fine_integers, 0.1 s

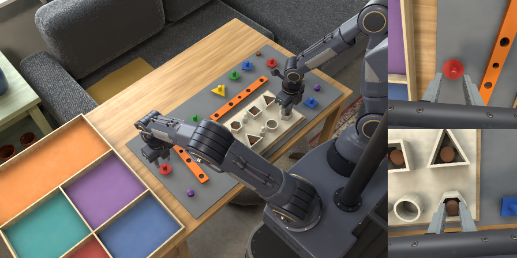R 355 -142 61, 0 0 -100, 0 -100 0, 22. L 500 362 78, 0 0 -100, 0 -100 0, 36. Base. Camera -159 672 1233, 48 -34 -81, -65 -75 -7
35548,-14216,6053,-31405,-72,52,2231,50034,36237,7783,-31405,7,-67,3636,0,0,0

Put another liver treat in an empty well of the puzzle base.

35559,-14201,6060,-31397,-82,32,3731,50041,36225,7787,-31403,8,-66,3636,6,1,0
